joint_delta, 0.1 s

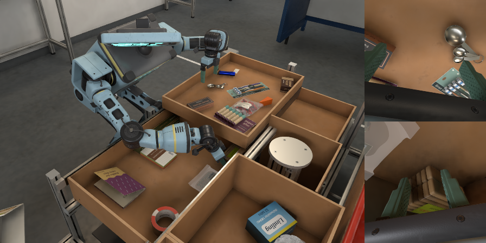R joints 115 16 -71 65 73 -66 -16, 741 -35 441, 22 40 -89, -86 51 2, 46. L joints 123 59 -50 133 104 -115 74, 447 269 649, 0 -1 -100, 0 100 -1, 110. Torso joints 19. Base. Camera 1177 -916 1451, -47 62 -63, 79 62 2

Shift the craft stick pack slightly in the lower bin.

R495517503529494504514498 L500500500500500500501500 B500500500
